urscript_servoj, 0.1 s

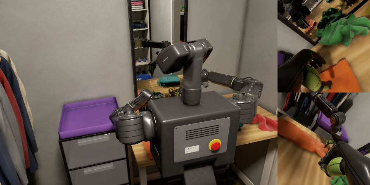R joints 82 50 -81 79 124 -64 -61, 535 -194 963, 3 17 -98, 17 97 18, 0, tips 13 44 123, 21 49 125, 4 50 124, -13 51 122, -27 53 109. L joints 67 5 -67 57 32 -68 49, 655 11 852, -1 0 -100, -100 3 1, 50, tips 15 -15 125, 21 -79 126, 4 -80 126, -13 -80 122, -27 -82 109. Torso joints 404. Base. Camera -597 308 1580, 90 -18 -40, -22 -97 -6
servoj([1.4267, 0.8804, -1.4167, 1.3834, 2.1635, -1.1151, -1.0605]) # right
rq_move(255) # right
set_thumb([0.013, 0.044, 0.123]) # right
set_index([0.021, 0.049, 0.125]) # right
set_middle([0.004, 0.050, 0.124]) # right
set_ring([-0.013, 0.051, 0.122]) # right
set_little([-0.027, 0.053, 0.109]) # right
servoj([1.1607, 0.0911, -1.1671, 0.9996, 0.5631, -1.1856, 0.8620]) # left
rq_move(122) # left
set_thumb([0.015, -0.015, 0.125]) # left
set_index([0.021, -0.079, 0.126]) # left
set_middle([0.004, -0.080, 0.126]) # left
set_ring([-0.013, -0.080, 0.122]) # left
set_little([-0.027, -0.082, 0.109]) # left
set_torso([0.404])
set_base([0.000, 0.000, 0.0000])

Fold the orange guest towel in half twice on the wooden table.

set_thumb([0.016, 0.058, 0.117]) # right
set_index([0.020, 0.041, 0.121]) # right
set_middle([0.004, 0.046, 0.123]) # right
servoj([1.1842, 0.1067, -1.1537, 1.0327, 0.5652, -1.1883, 0.8387]) # left
rq_move(121) # left
set_thumb([0.015, -0.014, 0.125]) # left
set_index([0.021, -0.080, 0.126]) # left
set_little([-0.028, -0.082, 0.109]) # left
